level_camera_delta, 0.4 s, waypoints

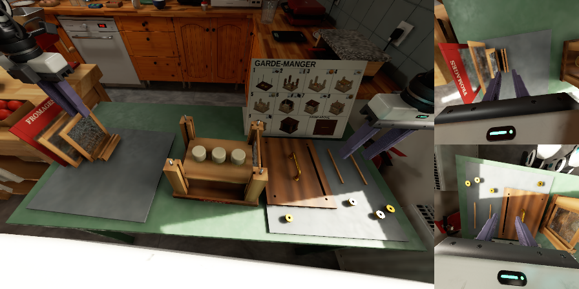R 362 348 236, -1 100 0, -100 -1 6, 50. L -428 334 382, 1 100 0, 99 -1 -11, 31. Base. Head 6 53. Camera 545, 0 80 61, 100 0 0

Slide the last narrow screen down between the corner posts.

R500500500 L451521511501500501497 E500500
